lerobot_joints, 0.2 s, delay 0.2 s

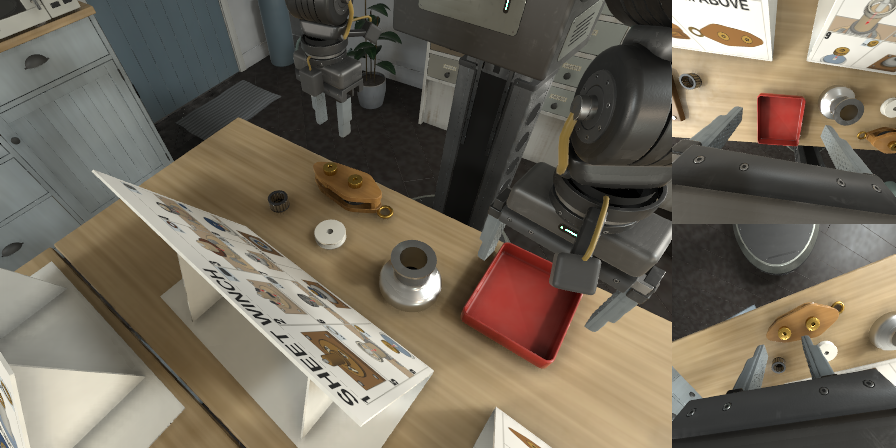R joints 115 6 -106 110 -69 19 13, 443 -41 152, 0 0 -100, -2 100 0, 49. L joints 121 44 -116 98 -84 21 140, 525 372 192, 0 0 -100, 0 -100 0, 110. Torso joints 723. Base. Camera 795 387 546, -39 -50 -78, -73 68 -8
{"right_j1.pos": 115.1, "right_j2.pos": 6.1, "right_j3.pos": -105.9, "right_j4.pos": 110.3, "right_j5.pos": -69.1, "right_j6.pos": 19.0, "right_j7.pos": 13.1, "right_grip.pos": 44, "left_j1.pos": 121.1, "left_j2.pos": 44.5, "left_j3.pos": -116.1, "left_j4.pos": 98.1, "left_j5.pos": -83.6, "left_j6.pos": 20.9, "left_j7.pos": 139.8, "left_grip.pos": 100, "t1.pos": 723.4, "forward.pos": 0.0, "left.pos": 0.0, "turn_left.pos": 0.0}

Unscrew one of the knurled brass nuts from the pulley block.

{"right_j1.pos": 113.8, "right_j2.pos": 6.2, "right_j3.pos": -106.1, "right_j4.pos": 109.9, "right_j5.pos": -69.3, "right_j6.pos": 17.9, "right_j7.pos": 30.8, "right_grip.pos": 40, "left_j1.pos": 121.2, "left_j2.pos": 44.4, "left_j3.pos": -116.1, "left_j4.pos": 98.0, "left_j5.pos": -83.8, "left_j6.pos": 21.1, "left_j7.pos": 139.7, "left_grip.pos": 100, "t1.pos": 722.0, "forward.pos": 0.0, "left.pos": 0.0, "turn_left.pos": 0.0}
